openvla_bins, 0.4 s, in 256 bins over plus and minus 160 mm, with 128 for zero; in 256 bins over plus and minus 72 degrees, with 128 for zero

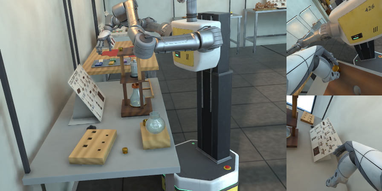R -272 -321 2077, 7 93 35, -64 31 -70, 89, tips 10 -1 133, 26 104 135, 7 104 135, -11 44 71. L -39 -320 1763, 7 93 36, -61 32 -72, 17, tips 15 -32 134, 26 -66 136, 7 -64 135, -11 -44 63. Base. Camera 727, -7 -93 -35

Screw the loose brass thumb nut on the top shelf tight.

128 128 128 128 128 128 219 128 128 128 128 128 128 128 128 128 128 128 128 128 128 127 129 137 131 6 128 128 128 128 128 128 128 128 128 128 128 127 128 128 128
